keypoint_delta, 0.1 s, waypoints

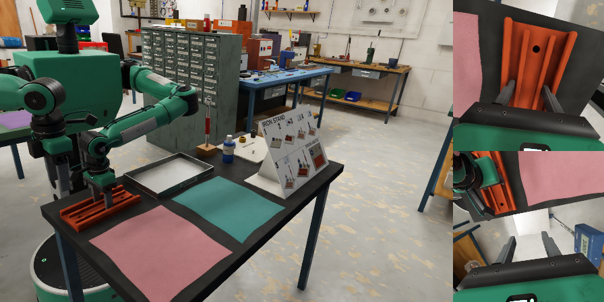R -386 375 622, -1 100 0, 76 0 -65, 56. L -369 562 804, 1 100 0, -79 1 61, 59. Base. Camera 1404, 2 40 92, 100 -6 0

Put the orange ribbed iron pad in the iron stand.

R499500501501500498502499500 L500501500511501493491501508 B500499500
